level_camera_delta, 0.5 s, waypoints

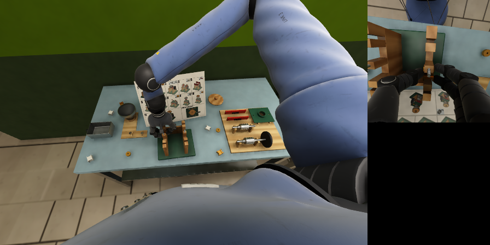R -110 654 356, 0 100 0, -99 0 -13, 20, tips 0 -22 176, 15 21 178, -15 20 178. Base. Camera 774, 0 84 54, 100 0 0

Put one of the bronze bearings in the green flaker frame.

R500501500500500500504t500497500i500503500m500503500
